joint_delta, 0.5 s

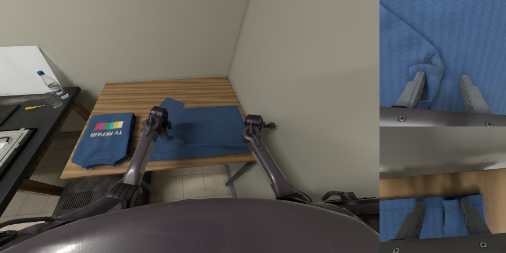R joints 4 23 -8 91 36 -95 61, 465 -409 27, 1 -34 -94, -100 0 -1, 51. L joints 20 -4 -15 76 -5 -91 110, 564 102 29, 11 0 -99, 99 0 11, 50. Torso joints 790. Base. Head -5 54. Camera 128 -8 691, 58 -5 -81, -9 -100 0

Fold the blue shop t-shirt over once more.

R514496499483496504500500 L520496502471502508497500 B500500500
